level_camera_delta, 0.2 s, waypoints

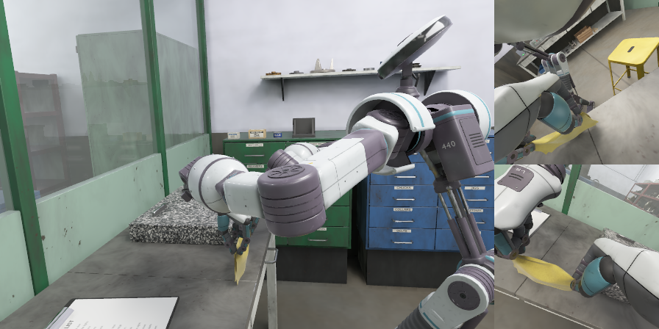R -17 446 1133, -5 98 -18, -98 -2 19, 0, tips 22 48 153, 25 68 154, 9 56 79. L -49 444 977, 0 100 3, -98 -1 20, 0, tips 22 -49 151, 25 -69 153, 9 -56 79. Camera 1401, -1 19 98, 100 4 0

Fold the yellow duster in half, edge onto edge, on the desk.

R513504497500500499500t501511497i502490497m500500500 L513504497500500499500t500495498i500506498m500501500
